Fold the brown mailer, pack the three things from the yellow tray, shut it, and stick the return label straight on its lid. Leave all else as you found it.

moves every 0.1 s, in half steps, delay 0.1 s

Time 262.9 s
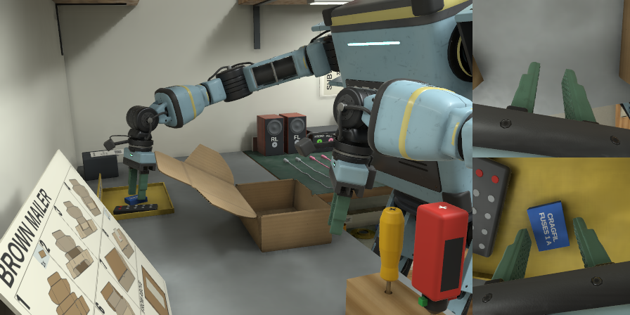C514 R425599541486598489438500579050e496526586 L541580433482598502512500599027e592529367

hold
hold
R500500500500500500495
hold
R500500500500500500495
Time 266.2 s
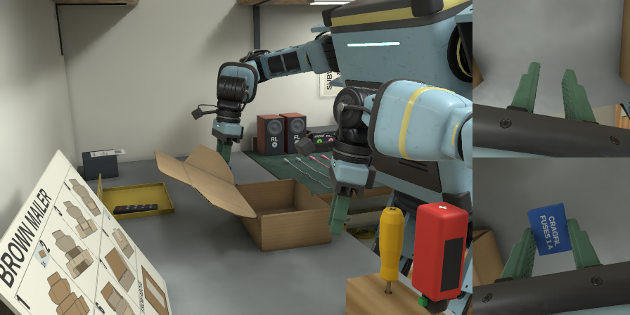C514 R488580541483598494468500595037e515516619 L541580433482598502512500599027e592529366

R575486449501510498500e463516456
R567490443500508500500
R558492441498508499500
R544498433
R529500427500502500500e450526409
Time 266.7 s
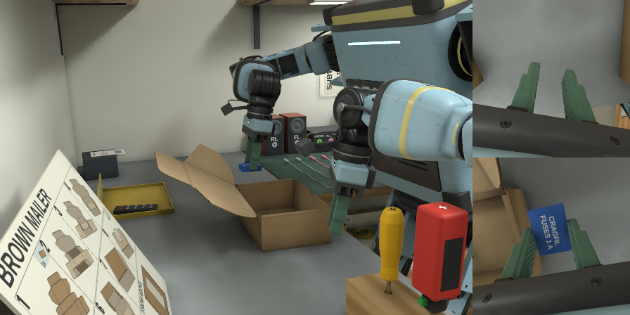C514 R507577528483598496476500597037e505522606 L541580433482598502512500599027e592528367

R524502421
R520502418
R519502424
R517506433
R517516440
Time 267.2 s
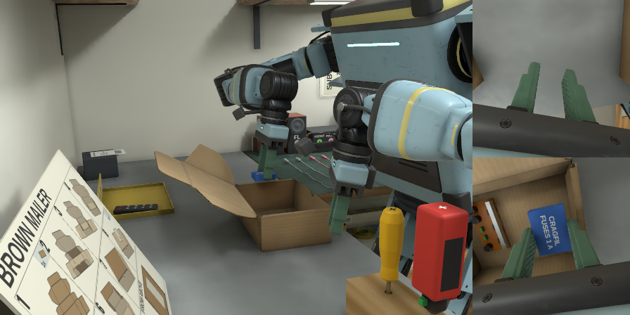C514 R514577507483598496477500597037e495529580 L540580433482598502512500599027e592529366

R515528446e497518440
R511536461
R505538476
R503544490
R504548495
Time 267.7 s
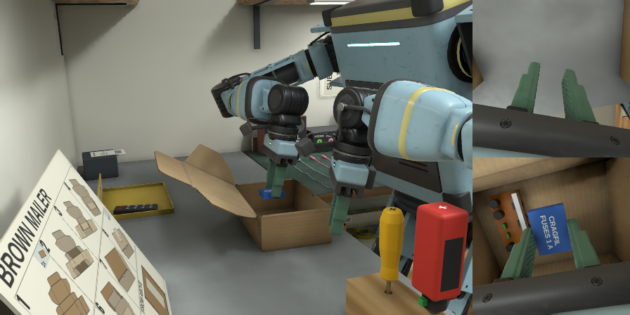C514 R517585494482598496477500597037e495535566 L541580433482598502512500599027e592529366

R501546498
R499542502
R499536502
R500530500
R501526498
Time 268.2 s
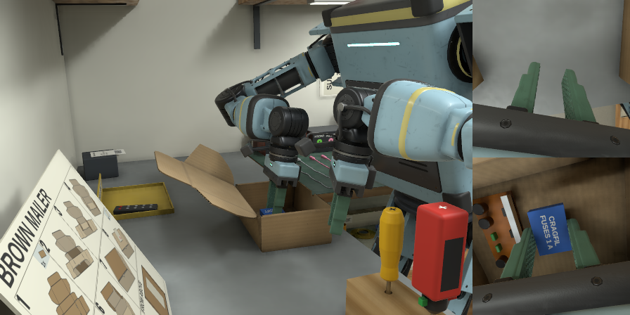C514 R518597494483598496477500597037e497540567 L541580433482598502512500599027e592529366

R501522498
R501514498
R500506500
R500504500
hold
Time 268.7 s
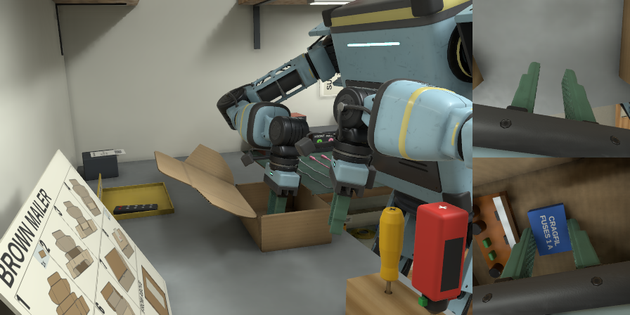C514 R518601493483598496477500597037e498543567 L541580433482598502512500599027e592529366

hold
R500504500500500500514
R500504500500500500507
hold
hold
R500496500
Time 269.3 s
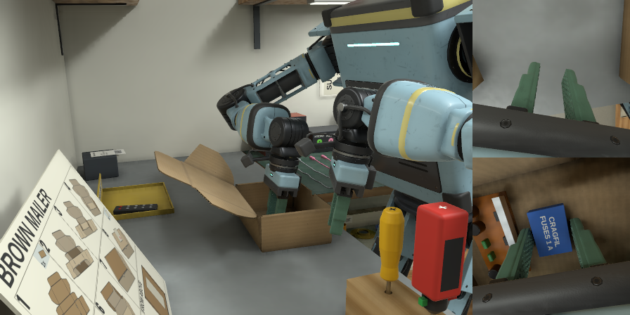C514 R518602493483598496477500597044e498543567 L541580433482598502512500599027e592529366

R500490500
R500478500
R501464498e489480494
R501452498
R500444500
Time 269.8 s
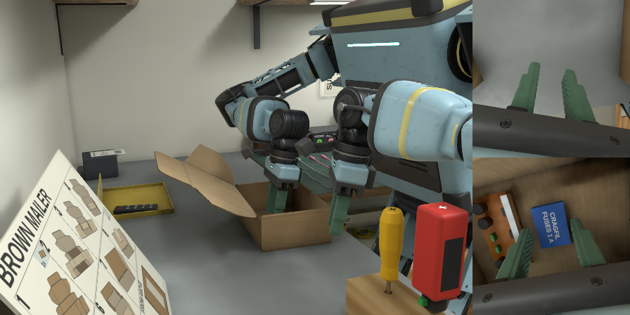C514 R518596493482598496477500597044e497540566 L541580433482598502512500599027e592529366

R498442506
R496444512
R494452528500502500503
R488460551
R482470569500500500496
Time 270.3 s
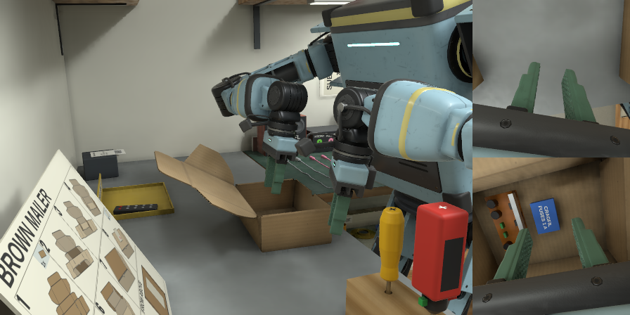C514 R517581498482598496478500597047e494534568 L541580433482598502512500599027e592529366

R482484579e512468591
R480494585
R476498589
R472500589
R466498584
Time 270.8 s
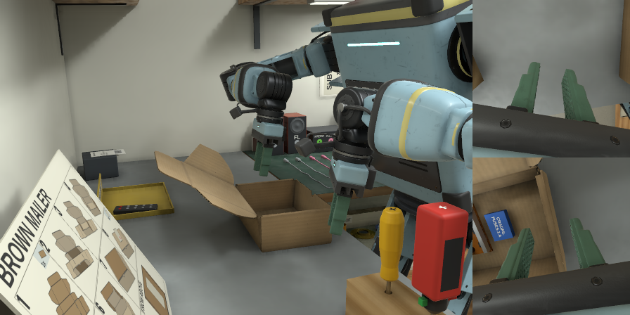C514 R511577521482598496477500597043e499526594 L541580433482598502512500599027e592529366

R454498576501502498500
R433500567501504498500
R414502556502504501500
R405502542502504501500
R406504520500506500500e499486502
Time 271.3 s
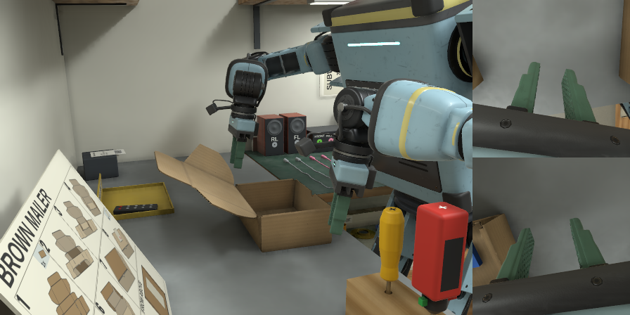C514 R493577539483598497480500598043e512518616 L541580433482598502512500599027e592529366

R413506500500506500500
R415506487500504500500
R413508480499504502500
R408508480500506503500
R407510478502506501500
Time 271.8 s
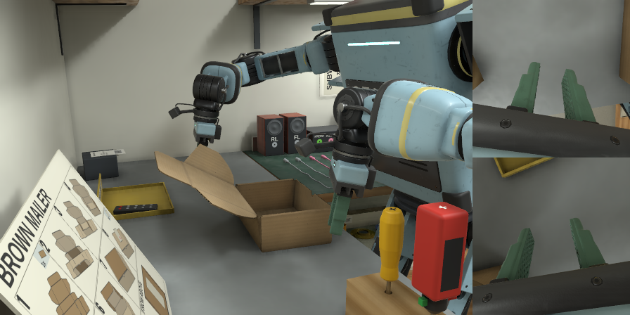C514 R468579538483598497485500599043e508517611 L541580433482598502512500599027e592529367

R408514477500504500500
R411516479499504502500e468506449
R419516482500506503500
R427516484
R434518481499504502500
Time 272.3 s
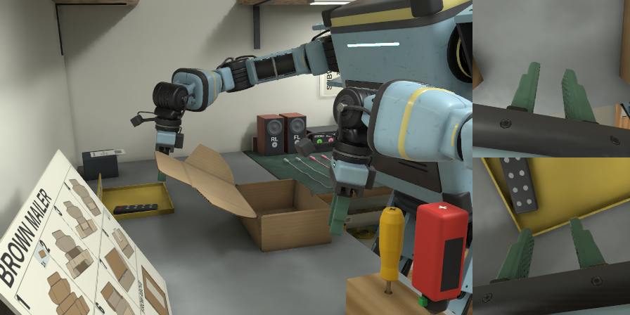C514 R444583532483599498489500599043e499520597 L541580433482598502512500599027e592529366

R441522476
R447524471502502501500
R451528469502502501500
R460528470
R473522475
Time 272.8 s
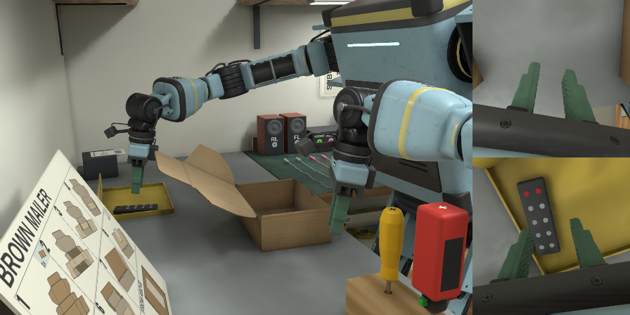C514 R429590525483599499492500600043e494524580 L541580433482598502512500599027e592529366

R487514483
hold
hold
hold
R497508500
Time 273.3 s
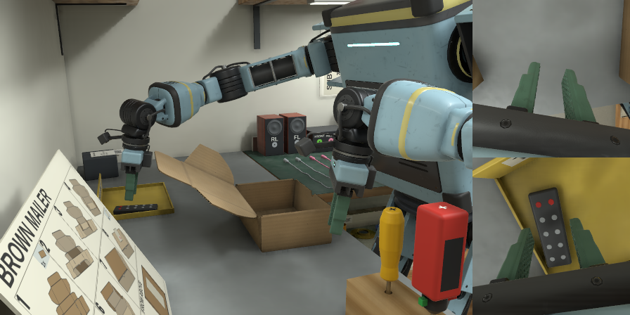C514 R426592522482598499492500600043e492525574 L541580433482598502512500599027e592529366

R496516499
R496522499
R494526501
R496526499
R497522498
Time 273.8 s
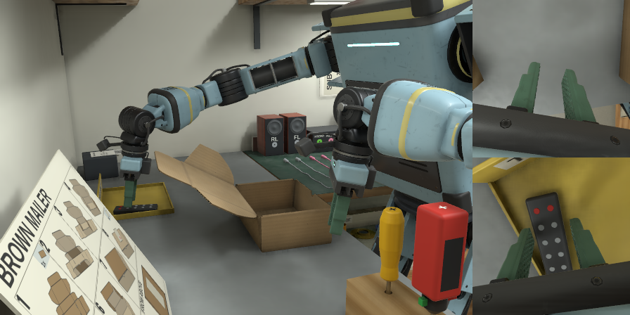C514 R425598522483598499492500600043e493527572 L541580433482598502512500599027e592529366

R498516499
R499516502
R497512500500502500495
R498500499
R501498498500500500495
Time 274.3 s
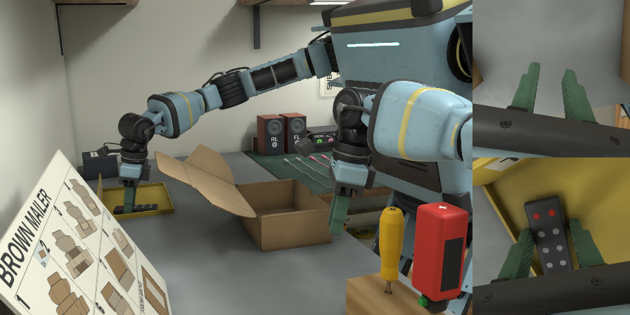C514 R425601522483598499493500600038e493529570 L540580433482598502512500599027e592529366

R500500500500500500495
R500500500
R500500500500500500495
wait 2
R500494500
R501488498
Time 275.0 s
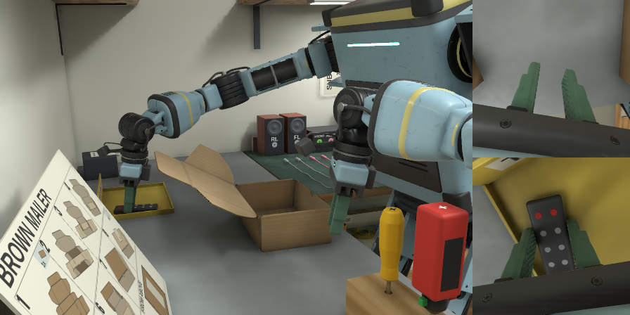C514 R425601522483598499492500600037e493529570 L541580433482598502512500599027e592529366

R501480498
R503476502
R510474507500498500500
R521474513500496500500
R541472525500494500500
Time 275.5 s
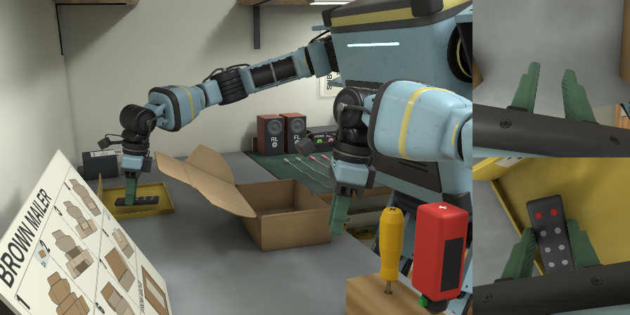C514 R427595523482598499491500600037e493527573 L540580433482598502512500599027e592529366

R560470539500492500500
R575472543500492500500
R583474539500492497500
R586478536500492497500
R584480534501492498500e533478569
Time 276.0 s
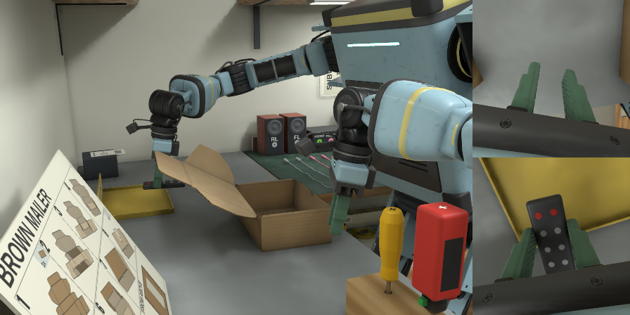C514 R445587533482598497484500599037e498523594 L541580433482598502512500599027e592529366

R586482531501492498500
R589482528500492497500
R591484525500494497500
R593484519
R594488510
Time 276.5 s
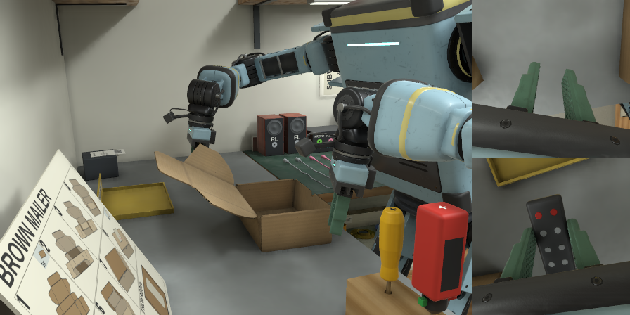C514 R469582541482598496478500598037e508518611 L541580433482598502512500599027e592529366

R592490503
R584488490
R578484475
R575484456e476506472
R571488441
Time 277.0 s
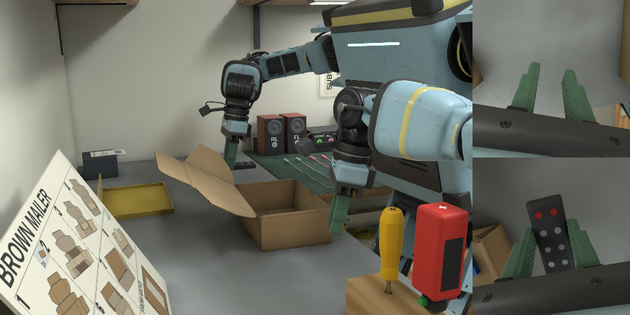C514 R493578538483598496478500598037e513518617 L541580433482598502512500599027e592529366

R559490429
R547494426
R536498424500498500500
R530502425e458522412
R524510433
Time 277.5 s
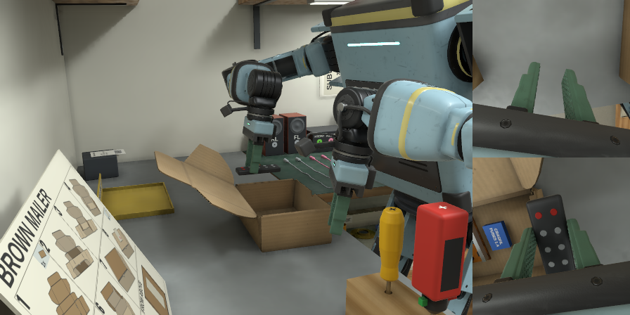C514 R507576518483598496477500597037e501524598 L541580433482598502512500599027e592529366

R516522445
R510536460
R507546473
R505550484
R503550492
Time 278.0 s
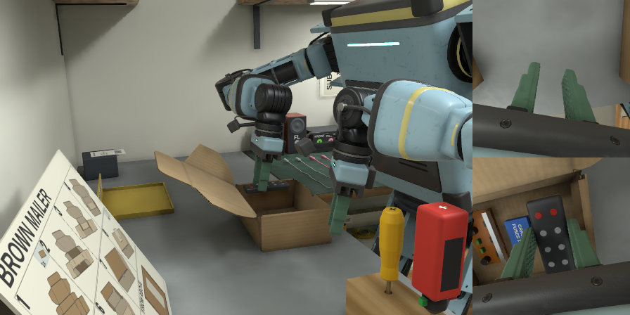C514 R510585506483598496477500597037e496531582 L541580433482598502512500599027e592529366

R500546497
R500542500e506512502
R500538500
R500532500
R500526500
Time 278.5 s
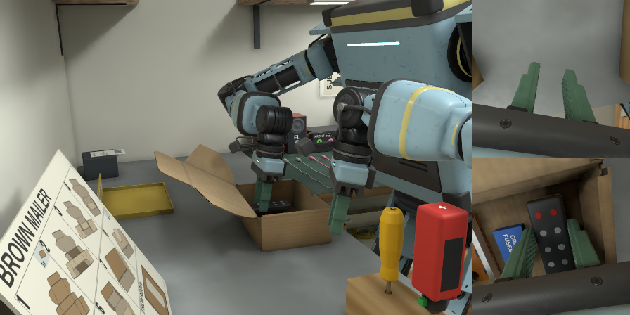C514 R510597506483598496477500597037e498537581 L541580433482598502512500599027e592529366

R502520501
R503514500
R501508498
hold
hold
Le497490498
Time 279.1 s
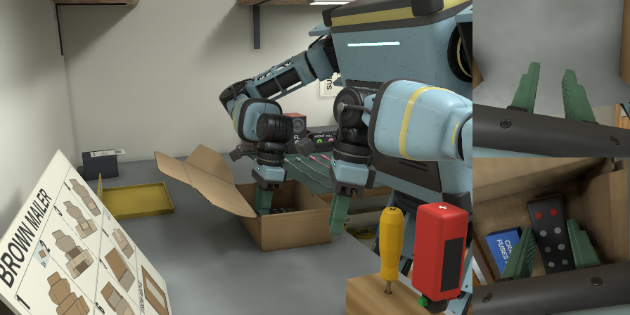C514 R511601506483598496477500597037e500539581 L541580433482598502512500599027e592529366

Le492472494
Le488460493
Le485456494
Le486456495
Le485454497
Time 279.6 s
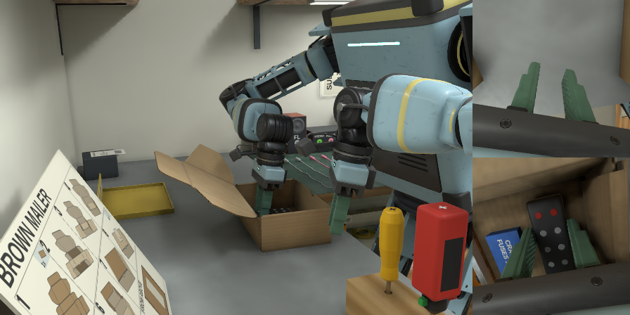C514 R511601506483598496477500597037e500539581 L541580433482598502512500599027e589521365

Le484454498
Le484456501
Le485454504
Le484452505
Le484456505
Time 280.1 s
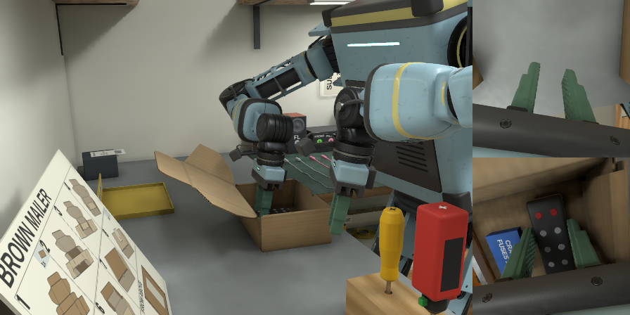C514 R511601506483598496477500597037e500539581 L541580433482598502512500599027e585509365

hold
hold
hold
R499504502500500500514
R499504502500500500507
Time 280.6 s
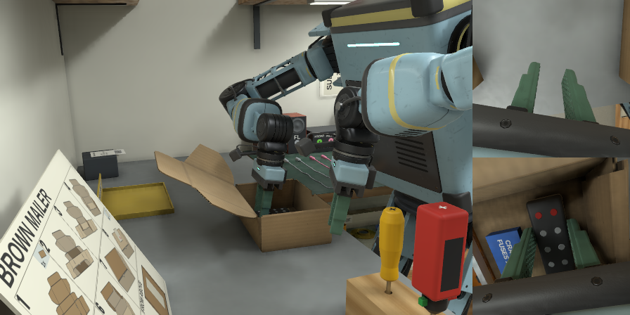C514 R511601506483598496477500597037e500539581 L541580433482598502512500599027e583503366

hold
hold
R500494500
R500486500
R500476500
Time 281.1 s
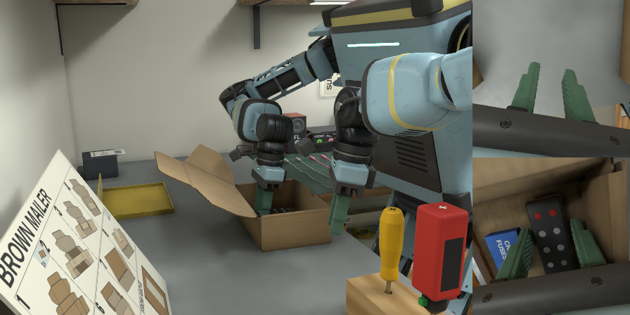C514 R511601506483598496477500597044e500539582 L541580433482598502512500599027e583503366

R499464502500502500500
R499450502
R502440501e486468495
R502436501500502500500
R498438506496506499500
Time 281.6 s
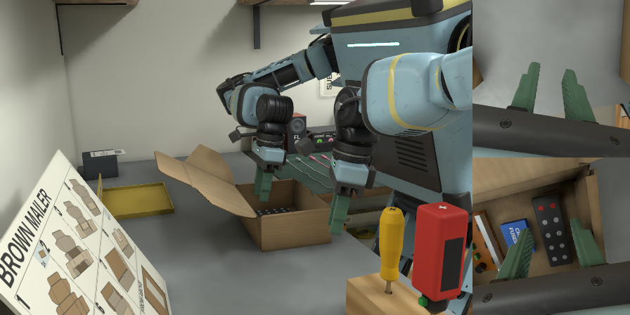C514 R511588506482598496478500598044e497534582 L541580433482598502512500599027e583503366

R495446521492514497500
R492450538487524498500
R491458546484528495500 L497498508503498500496
R491472543482530491500 L491494518507494498500
R487484535482530491500 L486492532511488496491
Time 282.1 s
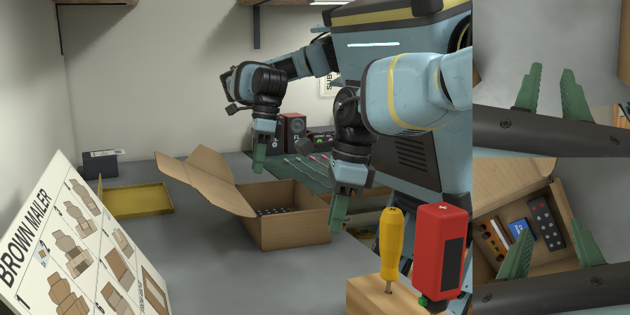C514 R509574514484598488497512599044e499527593 L540580434482598503510498599023e583503366

R482488531482530491500 L480490545515484493500e464498518
R480488527480530490500 L475490551516482492493
R479490525480530490500 L475492554518480493500
R478492523480530490500 L478496553518480493495
R477494521481528489500 L479498552518482493500
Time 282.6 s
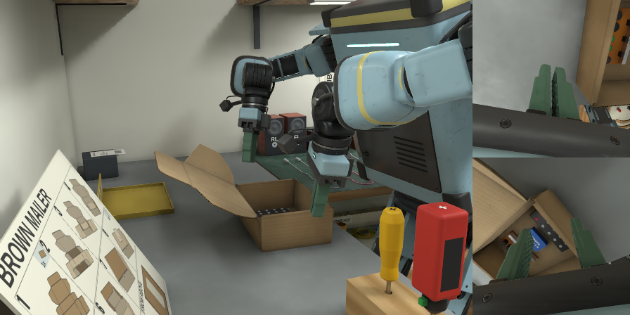C514 R504571522487596474527529592044e509522612 L534578447487598515493484598000e574504370

R474496518481528489500 L479500552516484495500
R475496517480530490500 L478504551515484493500e469512525
R480496517481530489500 L479506549514486495500
R480494517481528486500 L482506549514486495500
R481496516480526483500 L487510538514488495500
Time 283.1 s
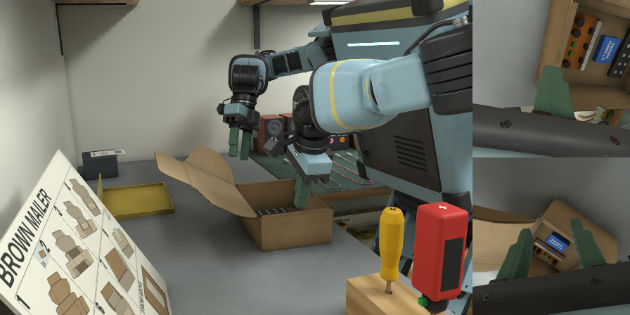C514 R498570527488591460555539574044e520516623 L528578461490596527477471593000e566508377

R481494516480524480500 L491510523510490497500
R479492515481522479500 L496512512506494499500
R479494515482522477500 L498516506
R481494513482522477500 L500518503
R481494513482522477500 L502514501
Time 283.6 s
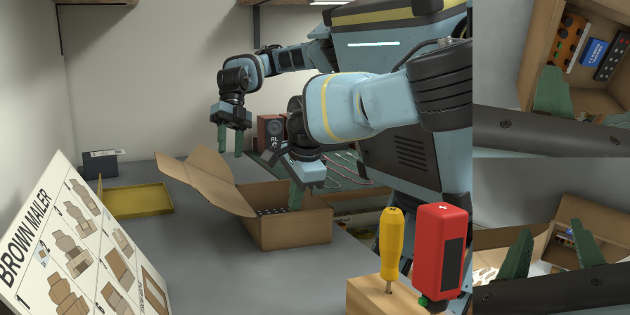C514 R492568531495584446577537551044e527512629 L527582466490594532471466589000e563513379

R482494511482522477504 L500510500
R480494510481522479500
R480494507481522479500 L501510498
R480496507482522477497
R481496506482524477500
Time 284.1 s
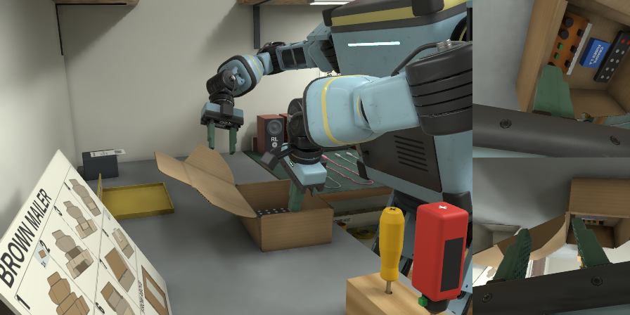C514 R487566534500574432593526528048e531509632 L526583466489594533471466589000e563514379

R482498501479524477500
R483500500481520476500
R484500498482516474500
R484500495484514471500
R484500495485512469504
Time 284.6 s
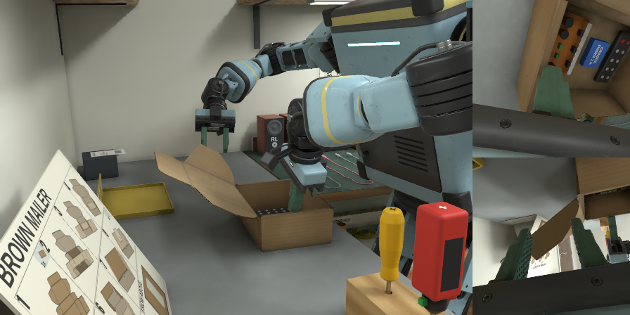C514 R482566534502561421600505506045e532510632 L526583466489594533471466589000e563514379

R484498495484510468500
R485498494484508468497
R485500494484508468500
R484500495484508468500
R484500495484510468507
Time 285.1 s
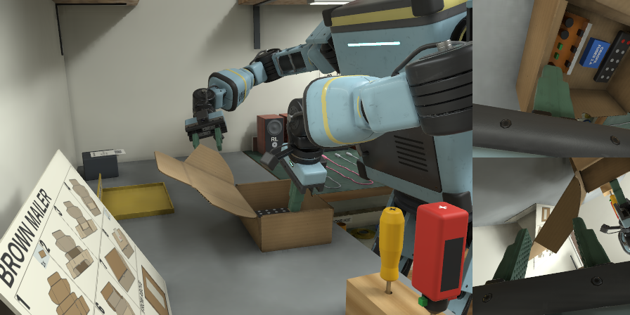C514 R478566533511546412597475498049e528515629 L526583466489594533471466589000e563514379

R485500494484510468500e485514487
R486502495484508468500
R486500495485508469500
R488502493487508468500
R486498492485506467500
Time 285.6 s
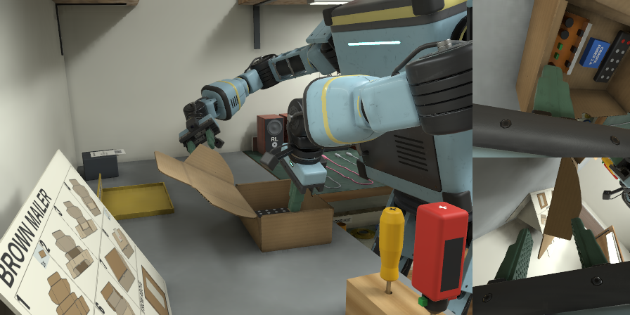C514 R474566532514529405584446497046e524520626 L526583466489594533471466589000e563514379

R489500487485502467500
R491502481485500467500
R492504474486498465500
R494502468486496465500
R495500469487498471500
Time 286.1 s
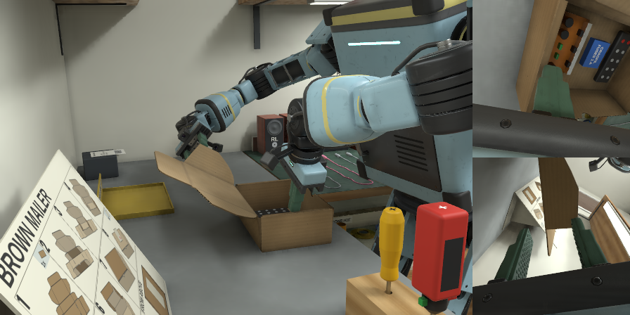C514 R472566527520510403562422505046e519527620 L526583466489594533471466589000e563514379

R498502476491498478500
R501504486495498486500
hold
hold
R498500499
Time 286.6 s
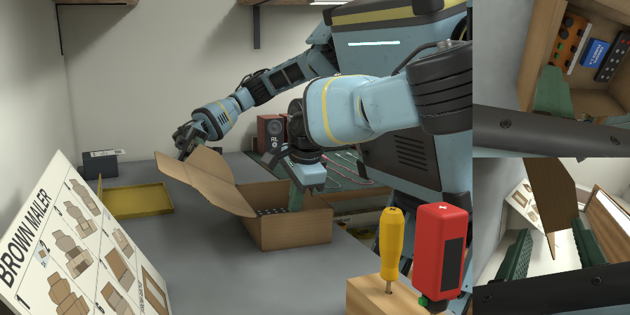C514 R472566522523500403550414511046e517533614 L526583466489594533471466589000e563514379

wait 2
R501500496
R501502488
R503502482
R505502476
R506502475
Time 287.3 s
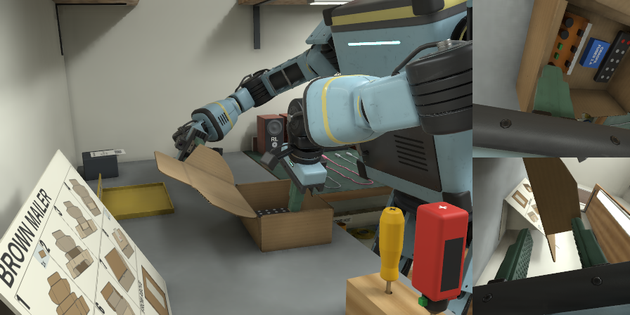C514 R472566520522501403550414511046e516533614 L526583466489594533471466589000e563514379

R506500475
R503500475
R503500475500500500503
R505500476
R503502475501500498497
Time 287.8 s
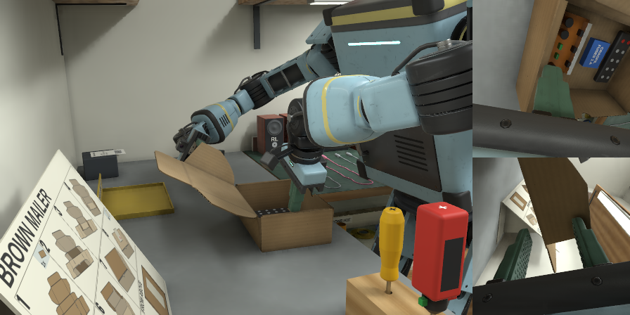C514 R474566513522500403550414511049e515535612 L526583466489594533471466589000e563514379

R505502474
R506502475500500500497
R506502475
R506500475500500500497
R505502474
